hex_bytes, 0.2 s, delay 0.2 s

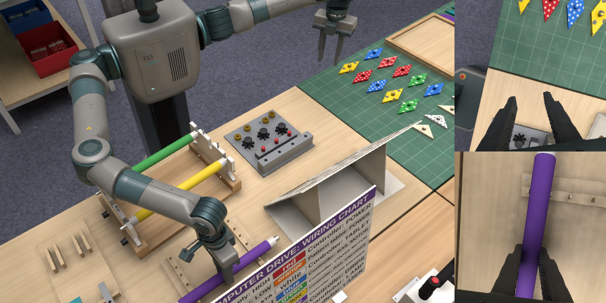R -63 1021 428, 9 99 -13, -56 16 81, 27. L 304 843 1121, 0 100 0, 86 0 -51, 45. Base. Camera 1902, -4 76 65, 100 6 0

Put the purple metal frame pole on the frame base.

8087F36FA7EF8047FEFFF800800800800800800A56800800800
